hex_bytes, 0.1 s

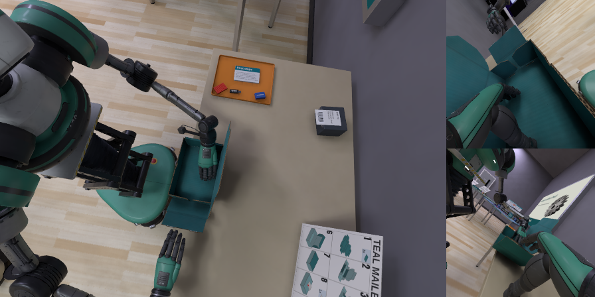R -140 875 -69, 12 79 60, 14 -62 77, 96, tips 15 -12 123, 21 106 124, 4 106 125, -12 100 122, -29 98 106. L -33 961 253, 1 100 -3, 4 3 100, 96, tips 16 9 122, 21 -105 124, 4 -107 125, -13 -107 121, -28 -104 102. Base. Camera 1756, 5 94 33, 100 -5 0

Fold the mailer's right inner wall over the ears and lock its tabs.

8008008008008008000008008008008008008008008008008008008007FB81A7F1800800800800800800000800800800800800800800800800800800800800800800800800800
